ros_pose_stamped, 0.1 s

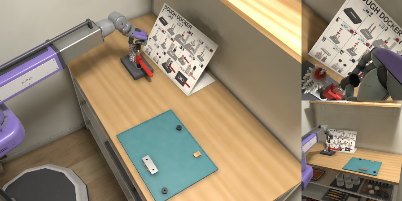R 808 -82 172, -2 0 -100, 97 -26 -2, 4, tips 18 30 104, 18 65 105, 7 33 76, -8 29 69, -17 31 61. Base. Camera 29 -940 1172, 45 44 -78, 70 -71 0
pose: {position: {x: 0.8083, y: -0.0819, z: 0.1724}, orientation: {x: -0.794, y: -0.608, z: 0.008, w: 0.006}}
gripper: {position: 0.0041}
thumb: {thumb_x: 0.0177, thumb_y: 0.0296, thumb_z: 0.1042}
index: {index_x: 0.0183, index_y: 0.0645, index_z: 0.1050}
middle: {middle_x: 0.0067, middle_y: 0.0328, middle_z: 0.0758}
ring: {ring_x: -0.0078, ring_y: 0.0292, ring_z: 0.0686}
little: {little_x: -0.0168, little_y: 0.0307, little_z: 0.0610}
base: {forward: 0.0000, left: 0.0000, turn_left: 0.000}

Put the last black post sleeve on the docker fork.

pose: {position: {x: 0.8093, y: -0.0814, z: 0.1698}, orientation: {x: -0.794, y: -0.608, z: 0.009, w: 0.006}}
gripper: {position: 0.0000}
thumb: {thumb_x: 0.0175, thumb_y: 0.0305, thumb_z: 0.1031}
index: {index_x: 0.0190, index_y: 0.0602, index_z: 0.1031}
middle: {middle_x: 0.0068, middle_y: 0.0328, middle_z: 0.0756}
ring: {ring_x: -0.0080, ring_y: 0.0292, ring_z: 0.0667}
little: {little_x: -0.0161, little_y: 0.0308, little_z: 0.0618}
